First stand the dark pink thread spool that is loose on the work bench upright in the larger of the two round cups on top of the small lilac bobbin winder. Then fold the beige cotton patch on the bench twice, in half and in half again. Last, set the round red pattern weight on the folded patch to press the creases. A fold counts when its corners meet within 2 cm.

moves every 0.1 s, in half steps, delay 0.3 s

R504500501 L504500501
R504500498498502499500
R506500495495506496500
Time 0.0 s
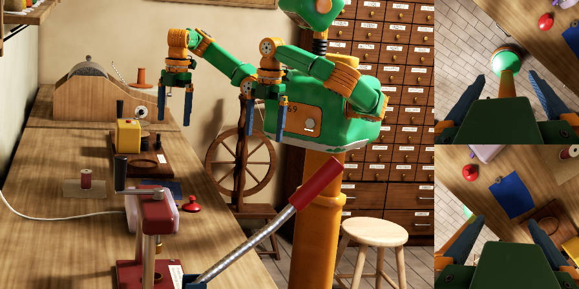C515 R476605695500600501417499555080e491550743 L538601659499600500417499555080e580555633

R512502484489516492500
R519504472481528485500 L502500501
R523502460475540476500e498512509
R527496448471550468500e497514510
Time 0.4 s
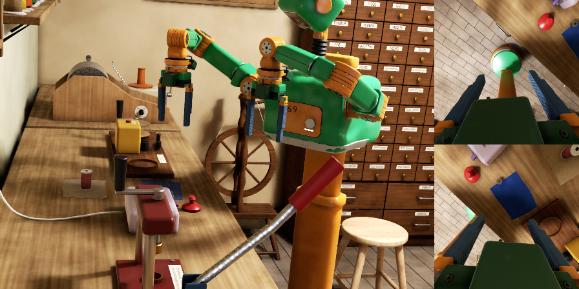C515 R477605693503600497420504560080e491551743 L538601659499600500417500555080e580555633

R527486435466562459500e496520515
R525474424462574448500e495526516
R516460416460584434500e492534514
R502444411459590419500e491542516
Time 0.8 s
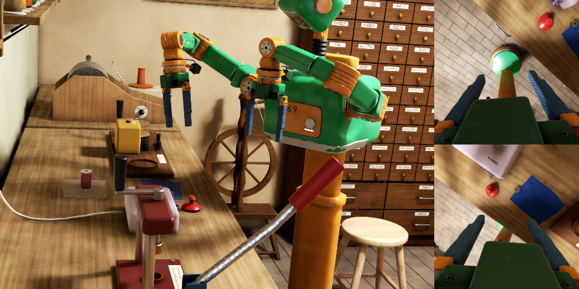C515 R482604682520594472451534580080e490554745 L538601659499600500417500555080e580555633

R484428412460594404500e492544514
R460416417462596385500e492548511
R433410429462594371500
R403412446462592355500
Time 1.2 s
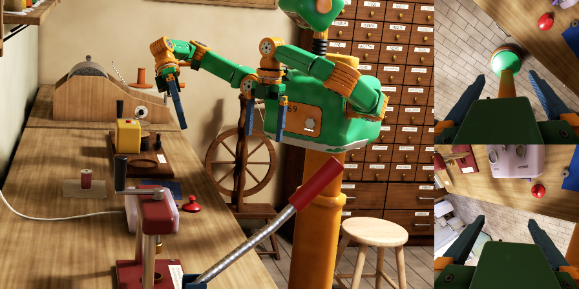C515 R482594663533563430536560571080e489561748 L538601659499600500417499555080e580555633

R377428467460584344500
R355454485459576333500
R342490503456568326500
R338526518450562321500
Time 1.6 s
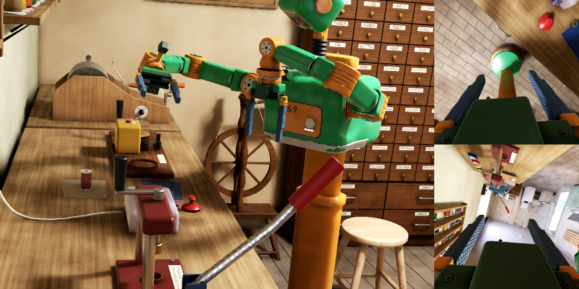C515 R463576651513512402599489512080e487572750 L538601659499600500417499555080e580555633

R353558524443556321500
R379586524440550324500
R407616520438548327500
R443638512442548335500
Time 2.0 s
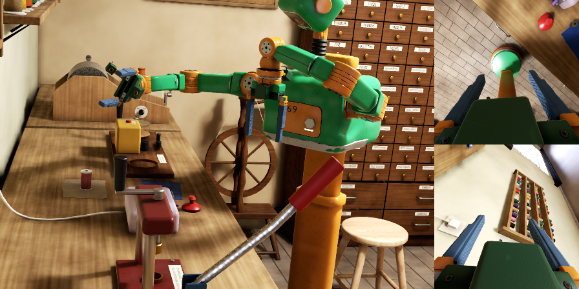C515 R430581653464492407514401503080e486584747 L538601659499600500417499555080e580555633

R476650505449546343500e494526468
R497628518472548375500e493502477
R503592542501548416500e493484490
R510572563516544436500e494478498
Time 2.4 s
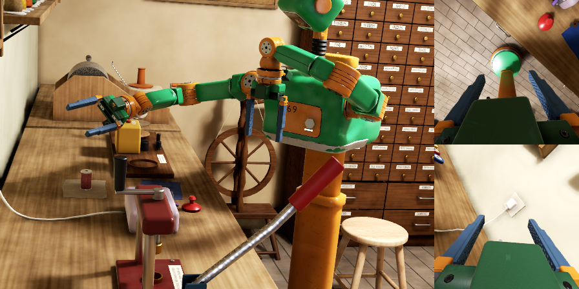C515 R416609655439521424423461551080e485591740 L538601659499600500417499555080e580555633

R516558572517544445500e494478498
R520550576516544452500e496480499
R524540571515540461500e497484500
R523532565513536470500e497490498
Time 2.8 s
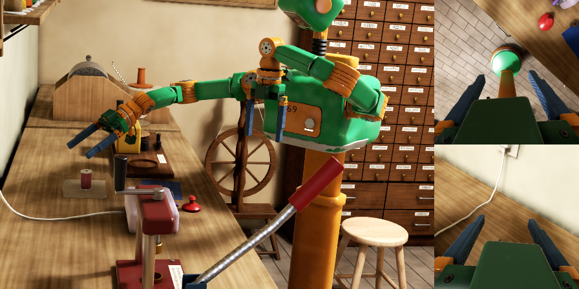C515 R416626667436558449436497577080e484587740 L538601659499600500417500555080e580555633

R524524558514532475500e498492499
R521516549512526481500e500494500
R517510533508518486500e500494500
R513506520504510491500e500498497
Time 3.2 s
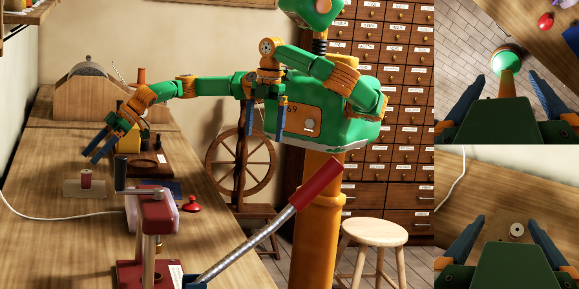C515 R420633682441576473460501592080e484583741 L538601659499600500417500555080e580555633

R506500509502504497500
R503500502
hold
hold
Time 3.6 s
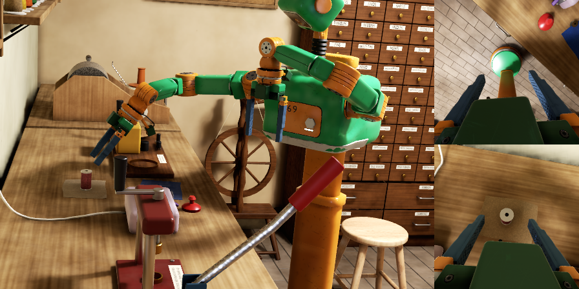C515 R422634687444581482469500595080e484583741 L538601659499600500417500555080e580555633

hold
hold
R506496502
R507496500
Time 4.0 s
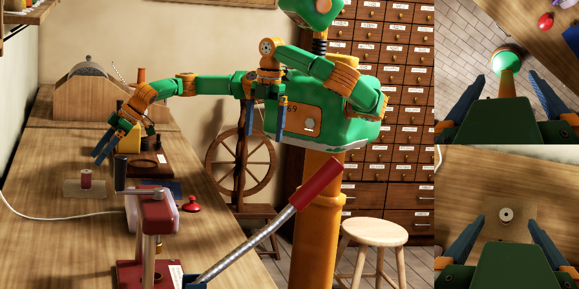C515 R422635687444581482469500595080e483583741 L538601659499600500417500555080e580555633

hold
hold
R493528500500500500483
R482554497500500500474
